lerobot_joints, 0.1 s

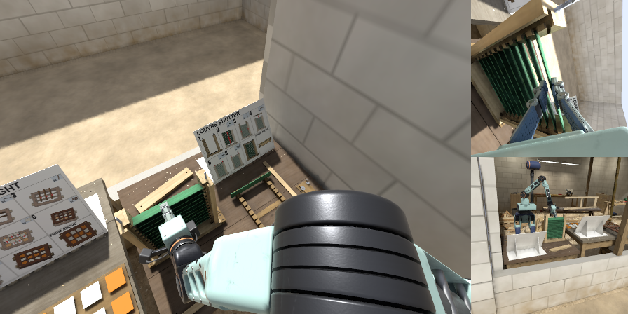R joints -51 44 -4 117 59 -46 72, 558 311 328, 86 0 -50, 50 0 86, 12. Torso joints 454. Base. Camera 225 285 948, 50 -34 -79, -55 -83 1
{"j1.pos": -50.7, "j2.pos": 43.6, "j3.pos": -3.8, "j4.pos": 116.9, "j5.pos": 59.3, "j6.pos": -46.1, "j7.pos": 72.2, "grip.pos": 9, "t1.pos": 454.5, "forward.pos": 0.0, "left.pos": 0.0, "turn_left.pos": 0.0}

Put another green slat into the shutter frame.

{"j1.pos": -50.8, "j2.pos": 43.2, "j3.pos": -3.7, "j4.pos": 117.3, "j5.pos": 59.6, "j6.pos": -46.2, "j7.pos": 72.1, "grip.pos": 14, "t1.pos": 454.6, "forward.pos": -0.1, "left.pos": 0.0, "turn_left.pos": 0.0}
